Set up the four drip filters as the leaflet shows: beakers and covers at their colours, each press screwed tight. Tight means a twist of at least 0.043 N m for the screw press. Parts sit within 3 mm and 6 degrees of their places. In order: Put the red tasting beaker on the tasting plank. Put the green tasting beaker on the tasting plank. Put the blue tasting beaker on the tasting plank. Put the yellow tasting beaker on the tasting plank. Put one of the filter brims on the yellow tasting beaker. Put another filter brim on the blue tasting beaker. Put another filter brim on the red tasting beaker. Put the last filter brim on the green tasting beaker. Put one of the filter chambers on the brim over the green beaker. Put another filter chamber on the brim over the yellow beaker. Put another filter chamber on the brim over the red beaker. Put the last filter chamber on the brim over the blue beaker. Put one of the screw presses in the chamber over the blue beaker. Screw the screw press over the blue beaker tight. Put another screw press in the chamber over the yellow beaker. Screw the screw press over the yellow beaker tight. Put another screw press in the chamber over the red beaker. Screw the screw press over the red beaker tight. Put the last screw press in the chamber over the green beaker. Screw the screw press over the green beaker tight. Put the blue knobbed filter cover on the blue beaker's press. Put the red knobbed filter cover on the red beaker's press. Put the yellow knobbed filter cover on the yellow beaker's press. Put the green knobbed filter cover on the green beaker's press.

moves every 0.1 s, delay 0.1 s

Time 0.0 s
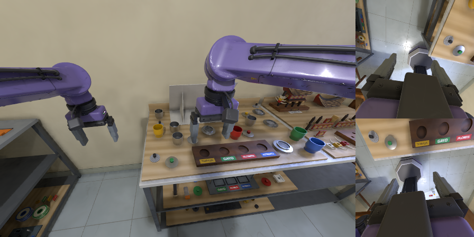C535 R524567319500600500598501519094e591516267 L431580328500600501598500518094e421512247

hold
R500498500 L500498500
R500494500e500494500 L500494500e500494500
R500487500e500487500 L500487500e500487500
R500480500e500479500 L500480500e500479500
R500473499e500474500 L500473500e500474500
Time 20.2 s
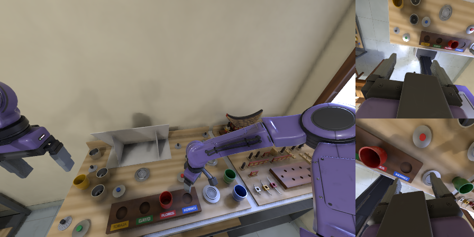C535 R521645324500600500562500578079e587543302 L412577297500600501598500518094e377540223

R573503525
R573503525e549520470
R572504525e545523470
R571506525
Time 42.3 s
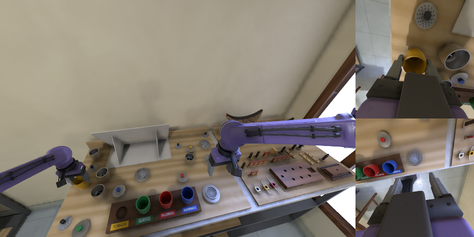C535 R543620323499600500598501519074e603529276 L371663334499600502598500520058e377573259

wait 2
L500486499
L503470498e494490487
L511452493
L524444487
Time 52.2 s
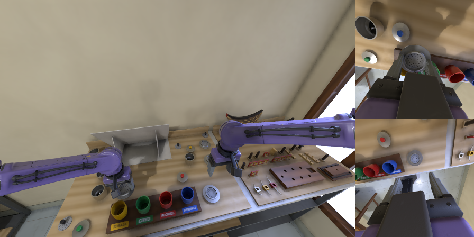C535 R543620323499600500598501519074e603529276 L439646315500600502598499521059e385557265

L491507458
L494511473
L497510486
hold
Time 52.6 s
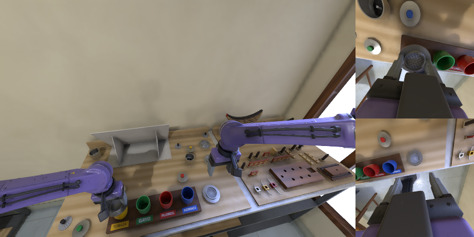C535 R543620323499600500598501519074e603529276 L436648302500600502598500521059e378558255

hold
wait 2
L500500500
L500502500
L501504500
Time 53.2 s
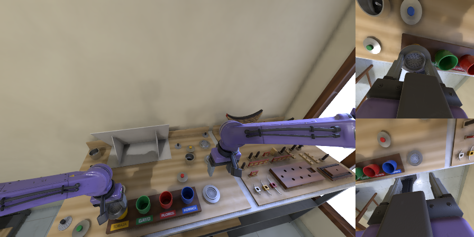C535 R543620323499600500598501519074e603529276 L436649301500600501598500521059e377559254

L501506500
L501507500
L500507500
L500508500
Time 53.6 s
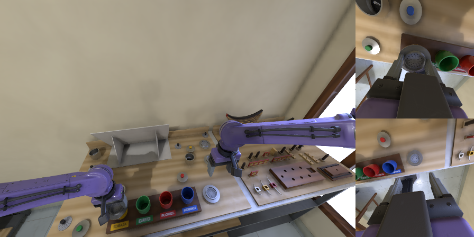C535 R543620323499600500598501519074e603529276 L436651301500600501598500521059e378559255

L500508500
hold
hold
hold
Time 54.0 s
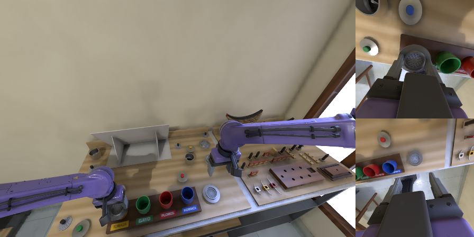C535 R543620323499600500598501519074e603529276 L436653301500600501598500521059e378560256

hold
L500500500
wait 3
R500502500500500500504 L500500500500500500515
R501512500
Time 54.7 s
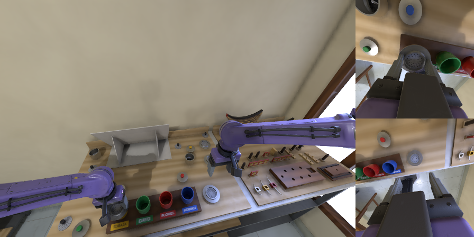C535 R543620323499600500598501519074e603529276 L436653301500600501598500521059e378560256

R501527500
R501544502e492510524
R500557503e488515532 L500498501
R499565504500500500500e484519538 L500490500
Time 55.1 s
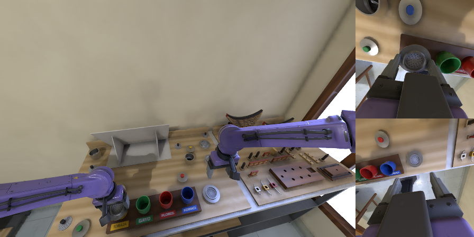C535 R544627323499600500598501519078e602530279 L436653301500600501598500521074e378560256

R498568503e481522540 L499478500
R498564501500500500500e479523538 L497461499500501500500
R498558500e480523534 L494448499
R499545500e485520526 L485442497
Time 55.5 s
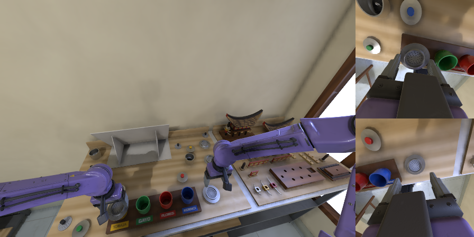C535 R543647324500600499598500519078e596536291 L436648300500600501598500521074e377558253

R501532501e490516518 L475442496500501500500
R501518501e495509509 L463449493500502500500
Re498505504 L455458492
L454467490499502501500
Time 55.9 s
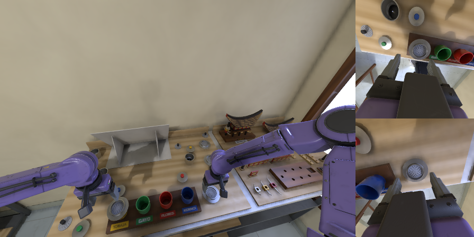C535 R543660324500600499598500519078e592542298 L429630300500600502598499520074e373555241

L458474491
L467482493499501501500
L476487496
L485493498
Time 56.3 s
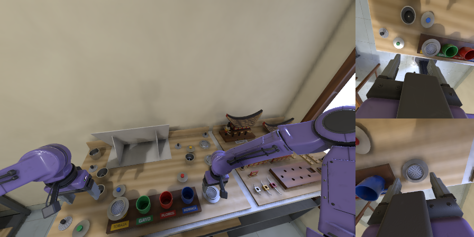C535 R543660324500600499598500519078e592542299 L416620297500600502598499518074e369561228

hold
R500500500
hold
hold
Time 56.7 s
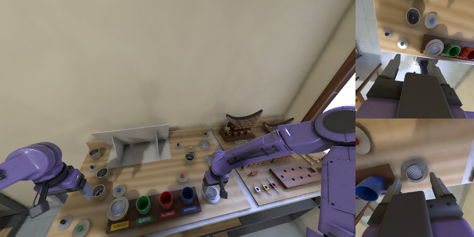C535 R543661324500600499598500519078e592542299 L412619296500600502598500518074e368563226

R501512499
R502523499
R503531499
R502530500e490517514
R502522500e493513510
